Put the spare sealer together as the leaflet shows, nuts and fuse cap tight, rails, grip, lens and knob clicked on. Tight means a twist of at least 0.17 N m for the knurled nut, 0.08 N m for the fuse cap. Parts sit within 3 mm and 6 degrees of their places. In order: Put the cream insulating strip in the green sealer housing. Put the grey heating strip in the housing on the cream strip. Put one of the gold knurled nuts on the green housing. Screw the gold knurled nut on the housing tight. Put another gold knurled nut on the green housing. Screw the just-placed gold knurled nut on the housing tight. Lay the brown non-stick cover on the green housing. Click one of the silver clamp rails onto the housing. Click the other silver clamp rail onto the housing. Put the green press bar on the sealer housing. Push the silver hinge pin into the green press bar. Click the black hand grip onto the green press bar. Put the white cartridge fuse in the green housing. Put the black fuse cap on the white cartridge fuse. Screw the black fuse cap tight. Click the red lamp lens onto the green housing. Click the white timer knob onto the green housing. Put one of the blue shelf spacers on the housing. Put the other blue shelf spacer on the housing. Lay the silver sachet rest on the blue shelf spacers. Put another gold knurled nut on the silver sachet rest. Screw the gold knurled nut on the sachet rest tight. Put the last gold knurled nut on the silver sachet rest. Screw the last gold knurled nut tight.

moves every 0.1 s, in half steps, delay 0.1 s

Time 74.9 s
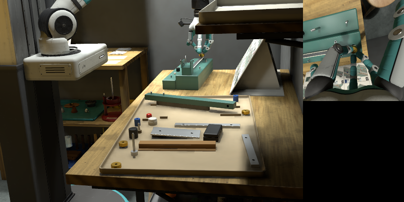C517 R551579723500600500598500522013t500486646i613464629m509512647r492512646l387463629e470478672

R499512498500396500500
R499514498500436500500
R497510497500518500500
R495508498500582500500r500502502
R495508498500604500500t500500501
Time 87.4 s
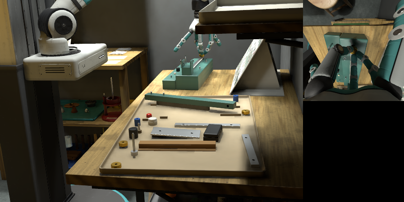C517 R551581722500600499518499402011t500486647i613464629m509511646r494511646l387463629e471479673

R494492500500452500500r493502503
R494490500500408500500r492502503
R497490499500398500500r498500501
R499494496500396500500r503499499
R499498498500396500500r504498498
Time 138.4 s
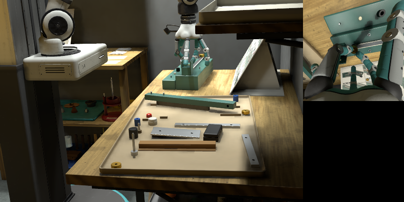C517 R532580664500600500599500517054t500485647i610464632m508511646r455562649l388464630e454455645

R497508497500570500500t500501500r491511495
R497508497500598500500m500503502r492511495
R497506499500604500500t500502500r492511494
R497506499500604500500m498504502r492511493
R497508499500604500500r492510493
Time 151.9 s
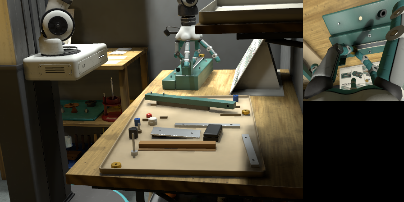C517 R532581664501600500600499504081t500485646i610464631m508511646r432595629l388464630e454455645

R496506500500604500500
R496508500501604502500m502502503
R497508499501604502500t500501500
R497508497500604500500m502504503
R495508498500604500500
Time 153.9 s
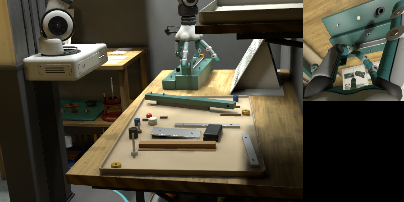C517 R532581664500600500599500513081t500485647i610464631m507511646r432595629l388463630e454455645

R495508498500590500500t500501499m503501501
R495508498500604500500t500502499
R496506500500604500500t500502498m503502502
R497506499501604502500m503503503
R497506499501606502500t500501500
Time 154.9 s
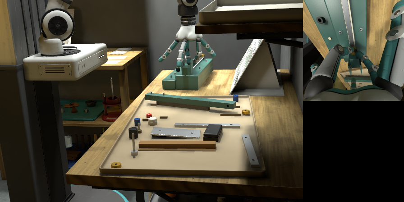C517 R532580664501600500520500402079t500487646i610464631m509510647r432595629l388463630e453455645

R497490499500400500500t500497501
R497494499499398498500t500500499m500500499
R497498499500398500500t500502499m501498499
R497498499500398500500t500502499
R497502499500400500500
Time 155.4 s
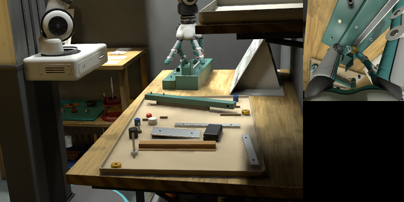C517 R532579664500600500591500459082t500485647i610464631m508512646r432595629l388463630e453455645

R497510499500400500500
R497514499500430500500
R497508499500508500500
R497506497500576500500t500501500m501499501
R497506499500600500500t500501501m502499502
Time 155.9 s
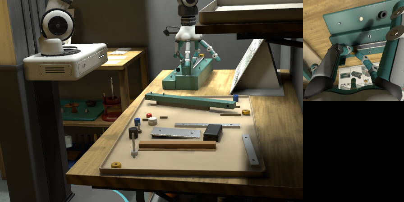C517 R532581664500600500600500508081t500485646i610464631m508512646r432595629l388464630e454455645

R497506499500604500500m501498501
R497506499500606500500t500502501
R497508499500606500500m500499501
R497508499500604500500t500501500m500500501
R497508499500604500500
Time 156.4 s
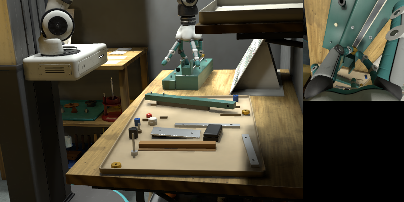C517 R532580664501600500556500417080t500487648i610464631m508511647r432595629l388464630e454455645

R497506497500584500500
R497498497501510502500t500499499m500501499
R497492497501438502500t500497499m500502499
R497490499500404500500t500497498m501503499
R497492499499398498500t500499500m500501500
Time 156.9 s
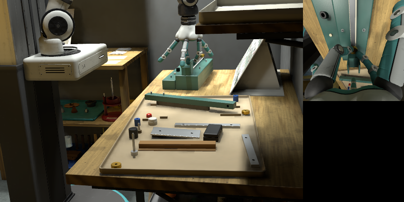C517 R532580664500600500546500411081t500486646i610464631m508512646r432595629l388463630e453455645

R497496499500398500500
R499498498500398500500t500501501m500499500
R499502498500398500500
R497508499500398500500m500499500
R497512499500408500500
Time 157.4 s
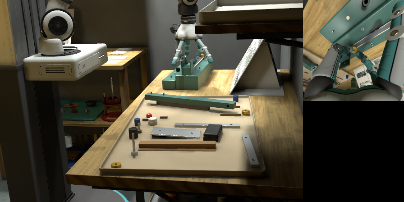C517 R532580664500600500599500489082t500485647i610464631m509512646r432595629l388463630e453455645

R497510499500476500500
R497506499500556500500
R497506497500596500500t500501500m501499501
R497506497500604500500m501500502
R497506499500604500500m500500502
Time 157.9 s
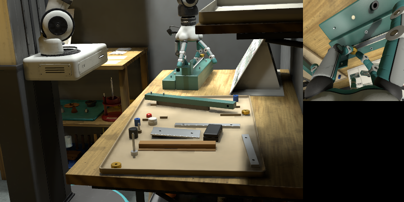C517 R532581664501600500595499469081t500486647i610464631m509511646r432595629l388464630e454455645

R497506499500604500500
R496506500501604502500m499502501
R496506500501604502500
R495506498500602500500
R495500498500544500500t500499501m501502500
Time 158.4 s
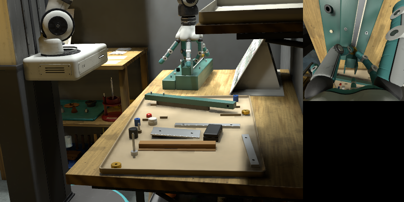C517 R532581664500600500538500407080t500487646i610464631m508511647r432595629l388464630e454455645

R495492498500462500500t500498501
R497488497500412500500t500497501m502503500
R497490499500400500500t500498500m501501500
R497496499498398501500t500500499m500499500
R497498499498398501500
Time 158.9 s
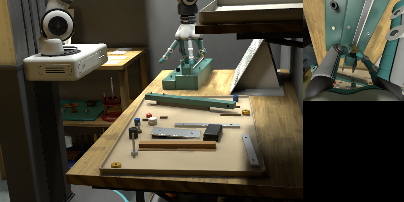C517 R532579664501600500564500423083t500484647i610464631m509513647r432595629l388463630e453455645

R499498498500398500500t500501500
R499504498500398500500t500501500
R497512499500398500500
R497514499500444500500
R497508499500528500500
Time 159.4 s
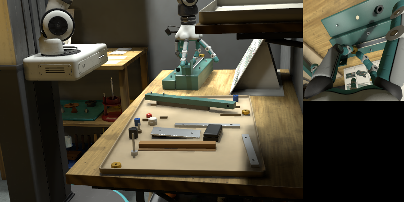C517 R532581664501600500600499510081t500486647i610464631m508511646r432595629l388463630e453455645

R497506497501584502500
R497506497501602502500m502501502
R496506500500604500500m502502503
R496506500500604500500t500501501m501503503
R496506500500606500500m502505503
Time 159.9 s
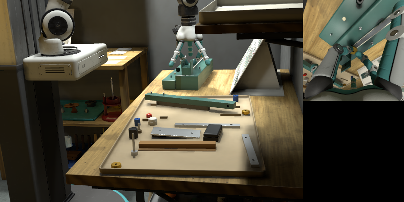C517 R532581664501600500581499442080t500486646i610464631m508510646r432595629l388464630e454455645

R497508497501606502500m502506503
R497508497501604502500
R497504497500572500500
R497496497500494500500t500498500m501501500
R497490497500428500500t500496499m501502499
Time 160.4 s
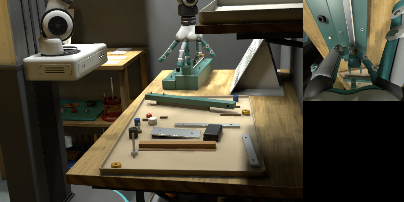C517 R532580664501600500518500402080t500487647i610464631m508511647r432595629l388463630e453455645

R497490499500402500500
R497494499500398500500t500499500m500500499
R497498499500398500500t500501500m500499500
R497498499500398500500
R497498499500418500500
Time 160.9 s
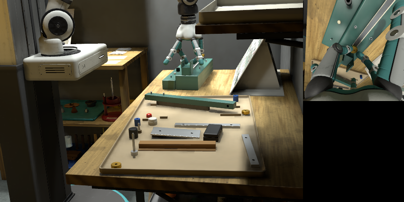C517 R532579664500600500584500447083t500484647i610464631m509512646r432595629l388463630e453455645

R499498498500458500500t500501500
hold
R497498499
hold
R498502501499480498500
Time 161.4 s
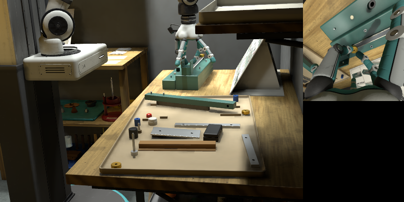C517 R532579664500600500598500482081t500486646i610464631m509511646r432595629l388464630e453455645

R497510499499440498500
R497514499500430500500
R497508499500494500500
R497506497500566500500m501500502
R497506497500598500500m500499502
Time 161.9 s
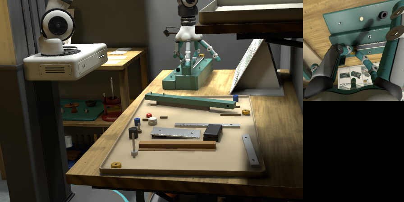C517 R532581664501600500600499503081t500486646i610464631m508511646r432595629l388464630e454455645

R497506499501604502500t500501501m499499501
R496506500501606502500m499501502
R495508498500606500500m499502502
R497508497500604500500m500503502
R497508497501604502500
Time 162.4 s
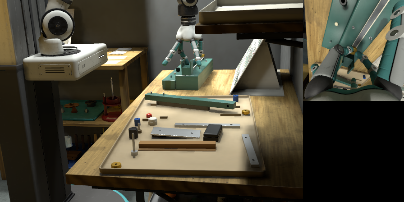C517 R532580664501600500559499419079t500487647i610464631m507510647r432595629l388464630e454455645

R495508498501594502500
R495500498500526500500
R495492498500448500500
R497490499500408500500t500498499m503502500
R497492499498400501500t500499499m503501499
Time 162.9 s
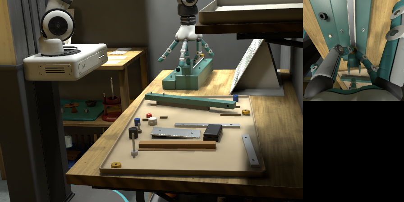C517 R532580664501600500543500410081t500487647i610464631m508513648r432595629l388463630e453455645

R497496499498398501500m501499499
R497498499500398500500m499499499
R499500498500398500500
R499506498500398500500
R497514499500402500500
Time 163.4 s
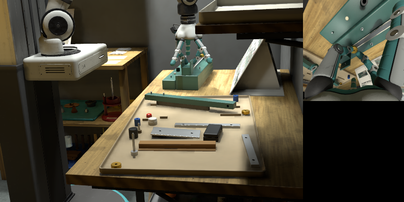C517 R532579664501600500597499475081t500486646i610464631m509512647r432595629l388463630e453455645

R497512499500460500500
R497506497500542500500
R497506497500590500500t500500501m502499501
R497506499501604502500t500500502
R497506499501606502500
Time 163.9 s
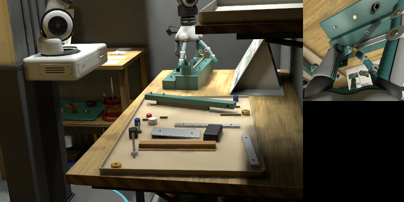C517 R532581664501600500596499473081t500486646i610464631m509511646r432595629l388464630e454455645

R497508499500604500500
R497508499500604500500t500499501m500500501
R497508499500604500500t500498500
R499508498500604500500
R497504499t500499499m500500499
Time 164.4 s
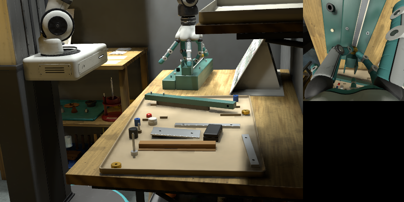C517 R532581664500600500532500405081t500486647i610464631m508511647r432595629l388464630e454455645

R497494499500476500500
R497490499500418500500m501501499
R497490499500400500500
R497494499499398498500
R497496499499398498500m500500501
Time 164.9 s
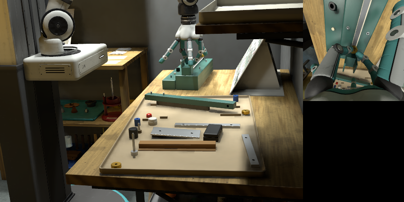C517 R532579664500600500569500427081t500486646i610464631m509512646r432595629l388463630e453455645

R497498499500400500500
R497504499498400501500
R499512498498398501500
R497512499500430500500
R497506499500510500500
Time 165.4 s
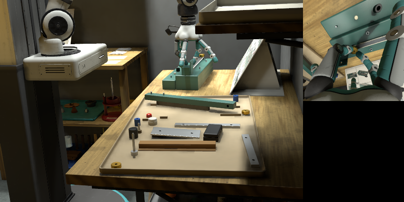C517 R532581664500600499600500506081t500486646i610464631m508512647r432595629l388463630e454455645

R497506497500576500500t500501501
R497506497500600500500m501501501
R497506497500604500500
R497506499502604499500m500503502
R497506499502604499500t500499501
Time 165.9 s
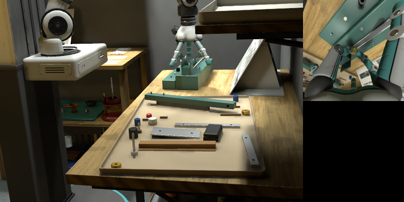C517 R532581664501600500583499445080t500487647i610464631m509511646r432595629l388464630e454455645

R497506497500606500500t500498501m499504502
R497506497501606502500
R497504499500584500500
R497498497500510500500
R497490497500436500500t500499500m501500500
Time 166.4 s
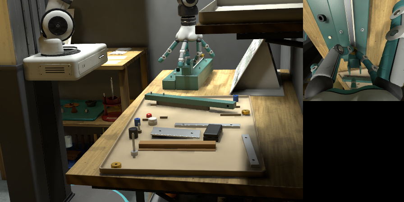C517 R532581664501600500517500401080t500486647i610464631m508511647r432595629l388463630e454455645

R497488497500404500500t500499499
R497492499500400500500t500500499
R497498499500398500500
R497498499498398501500
R497500499498398501500
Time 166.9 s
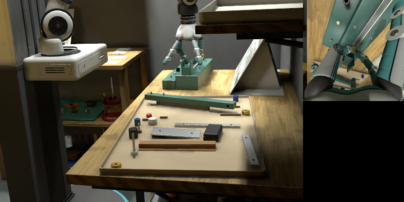C517 R532579664500600500583500444081t500485646i610464631m509511647r432595629l388463630e453455645

R498508501500398500500
R499514498500408500500
R499510498500476500500
R497506497500556500500
R497506497500596500500t500501501m501502502
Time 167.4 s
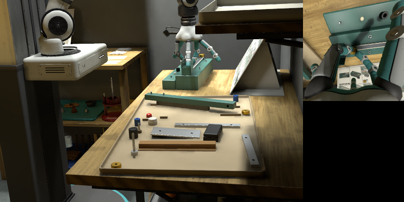C517 R532581664501600500600499506081t500485646i610464631m508510646r432595629l388464630e454455645

R495506498500604500500m500504502
R496506500500604500500t500501501m500505503
R497506499500604500500m500506503
R497506497500604500500m500506503
R497506497502606499500
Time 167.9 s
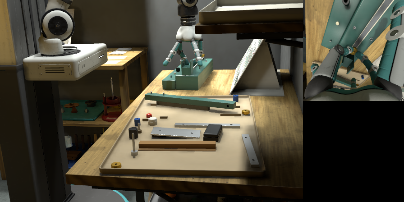C517 R532581664501600499570499428080t500487647i610464631m508511647r432595629l388464630e454455646

R497506497502602499500
R497500497501542502500
R497492497499460503500
R497490497500414500500t500498499m501498499
R497490499500400500500
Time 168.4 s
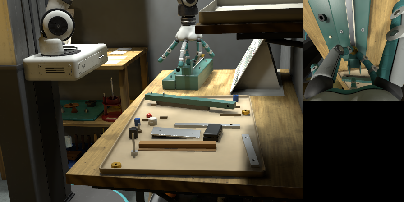C517 R532580664500600500540500408083t500487647i610464631m508516649r432595629l388463630e453455645

R497494499500398500500t500499499
R499498498500398500500
R499498498500402500500
R497498499500434500500
R497498499500474500500
